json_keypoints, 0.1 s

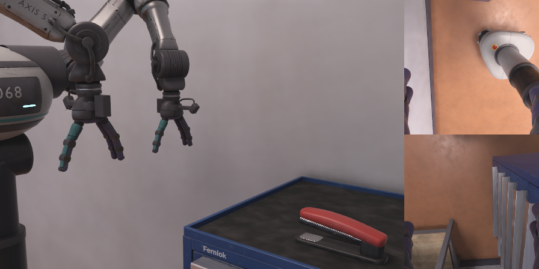R 326 10 160, 0 0 -100, 0 100 0, 83, tips 0 -50 96, 8 49 97, -8 49 97. L 227 289 128, 0 0 -100, 0 -100 0, 83, tips 0 50 96, 8 -49 97, -8 -49 97. Camera 872 -382 307, -63 76 -17, 77 64 0
{"right": {"points": [325.9, 10.2, 280.2, 326.1, -41.5, 160.2, 326.1, 61.7, 160.2], "thumb": [0.0, -49.8, 96.1], "index": [7.6, 49.0, 96.9], "middle": [-7.6, 49.0, 96.9]}, "left": {"points": [226.9, 289.4, 248.2, 227.0, 237.7, 128.2, 227.0, 340.9, 128.2], "thumb": [0.0, 50.0, 96.0], "index": [7.6, -49.3, 96.7], "middle": [-7.6, -49.3, 96.7]}}

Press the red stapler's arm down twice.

{"right": {"points": [325.7, 9.9, 259.0, 325.9, -41.7, 139.0, 325.9, 61.5, 139.0]}, "left": {"points": [227.3, 289.6, 226.8, 227.4, 238.0, 106.8, 227.4, 341.2, 106.8]}}
